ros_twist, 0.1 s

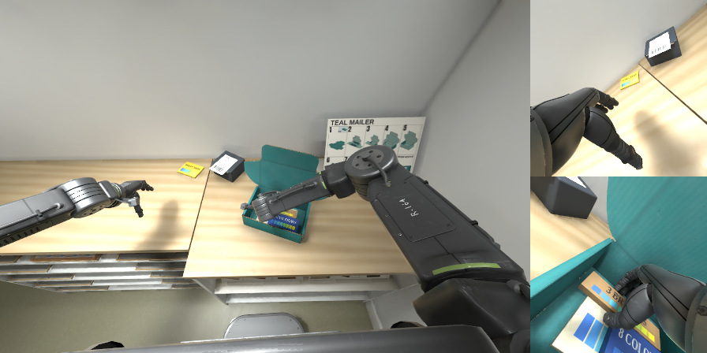R 522 -45 889, 7 -2 -100, 93 -35 7, 39, tips 13 13 104, 18 65 105, 4 66 105, -10 64 102, -24 66 92. L 483 375 1022, 5 1 -100, -100 -6 -5, 81, tips 12 11 103, 17 -88 104, 3 -90 105, -11 -90 102, -23 -88 85. Base. Head -3 48. Camera 132 -2 1512, 67 -4 -74, -5 -100 0

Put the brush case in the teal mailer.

right_twist: {linear: {x: -0.003, y: 0.002, z: 0.014}, angular: {x: 0.00, y: 0.00, z: 0.00}}
right_gripper: {position: 0.039}
right_thumb: {thumb_x: 0.000, thumb_y: 0.000, thumb_z: 0.000}
right_index: {index_x: 0.000, index_y: 0.000, index_z: 0.000}
right_middle: {middle_x: 0.000, middle_y: 0.000, middle_z: 0.000}
right_ring: {ring_x: 0.000, ring_y: 0.000, ring_z: 0.000}
right_little: {little_x: 0.000, little_y: 0.000, little_z: 0.000}
left_twist: {linear: {x: 0.000, y: 0.000, z: 0.000}, angular: {x: 0.00, y: 0.00, z: 0.00}}
left_gripper: {position: 0.081}
left_thumb: {thumb_x: 0.000, thumb_y: 0.000, thumb_z: 0.000}
left_index: {index_x: 0.000, index_y: 0.000, index_z: 0.000}
left_middle: {middle_x: 0.000, middle_y: 0.000, middle_z: 0.000}
left_ring: {ring_x: 0.000, ring_y: 0.000, ring_z: 0.000}
left_little: {little_x: 0.000, little_y: 0.000, little_z: 0.000}
cmd_vel: {linear: {x: 0.000, y: 0.000}, angular: {z: 0.00}}
head: {pan: 0.00, tilt: 0.00}
